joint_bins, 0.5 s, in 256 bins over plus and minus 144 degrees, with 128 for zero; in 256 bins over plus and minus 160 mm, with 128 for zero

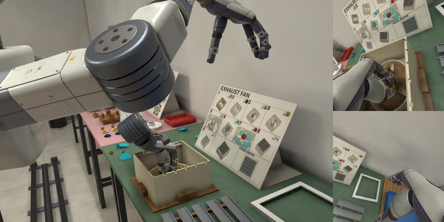R joints 101 29 -66 86 -114 99 -129, 623 -123 1260, 0 0 -100, 100 0 0, 96, tips 15 -12 123, 21 106 124, 4 106 125, -13 107 122, -28 104 102. L joints 66 24 -94 113 32 -110 127, 471 82 875, 5 0 -100, -76 -64 -4, 9, tips 15 -34 124, 24 -58 126, 6 -58 125, -10 -42 56, -22 -41 51. Torso joints 729. Base. Camera 353 -762 1346, 14 95 -29, 98 -17 -8

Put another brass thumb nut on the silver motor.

128 128 128 128 128 128 128 255 128 128 128 128 128 128 128 128 128 128 128 128 128 128 128 127 128 128 127 127 129 128 0 128 128 128 128 128 128 128 128 128 128 128 128 128 128 128 128 128 128 128
